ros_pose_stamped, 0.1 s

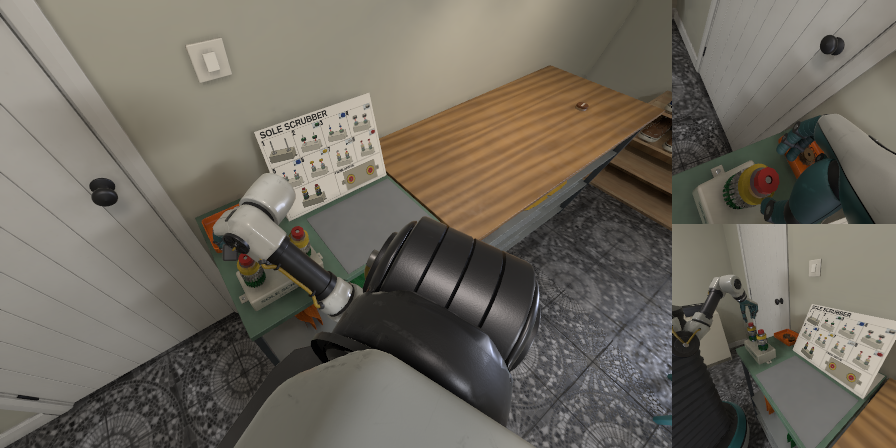R 397 -238 208, 0 0 -100, 98 20 0, 51, tips 15 14 124, 23 79 125, 6 79 125, -10 40 66, -21 39 59. Base. Head -57 52. Camera 30 -67 750, 33 -51 -79, -84 -54 0
pose: {position: {x: 0.3971, y: -0.2380, z: 0.2075}, orientation: {x: -0.631, y: -0.776, z: -0.001, w: 0.001}}
gripper: {position: 0.0507}
thumb: {thumb_x: 0.0155, thumb_y: 0.0136, thumb_z: 0.1243}
index: {index_x: 0.0234, index_y: 0.0792, index_z: 0.1251}
middle: {middle_x: 0.0065, middle_y: 0.0794, middle_z: 0.1252}
ring: {ring_x: -0.0095, ring_y: 0.0401, ring_z: 0.0658}
little: {little_x: -0.0214, little_y: 0.0395, little_z: 0.0586}
base: {forward: 0.0000, left: 0.0000, turn_left: 0.000}
head: {pan: -0.998, tilt: 0.911}

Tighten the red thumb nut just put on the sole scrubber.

pose: {position: {x: 0.4044, y: -0.2277, z: 0.2573}, orientation: {x: -0.630, y: -0.776, z: -0.001, w: 0.002}}
gripper: {position: 0.0509}
thumb: {thumb_x: 0.0153, thumb_y: 0.0137, thumb_z: 0.1243}
middle: {middle_x: 0.0065, middle_y: 0.0795, middle_z: 0.1252}
ring: {ring_x: -0.0096, ring_y: 0.0401, ring_z: 0.0650}
little: {little_x: -0.0213, little_y: 0.0395, little_z: 0.0588}
base: {forward: -0.0001, left: 0.0000, turn_left: 0.000}
head: {pan: -0.995, tilt: 0.911}
